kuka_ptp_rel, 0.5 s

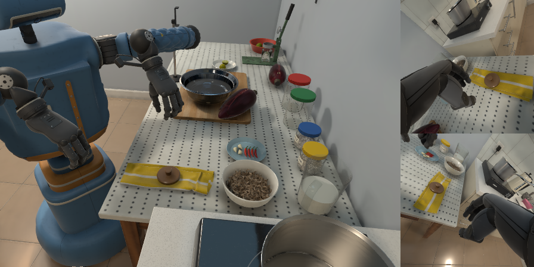R joints 100 30 -69 118 -114 88 -124, 517 -45 177, 0 0 -100, 88 47 0, 29, tips 17 24 123, 26 70 125, 6 70 125, -15 70 121. L joints 115 60 -81 130 72 -91 73, 507 242 196, 1 0 -100, -100 -9 -1, 34, tips 17 -21 123, 26 -72 124, 6 -72 125, -15 -72 121. Torso joints 216. Camera 1110 -118 647, -60 52 -61, 64 77 3

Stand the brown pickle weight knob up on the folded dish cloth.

R: PTP_REL {A1 0.15, A2 -0.04, A3 0.08, A4 0.00, A5 0.12, A6 0.10, A7 0.02}
L: PTP_REL {A1 1.75, A2 1.76, A3 1.20, A4 1.54, A5 2.57, A6 -1.26, A7 -0.43}
L: GRIP(34.9)
SET_torso({t1 -0.9})
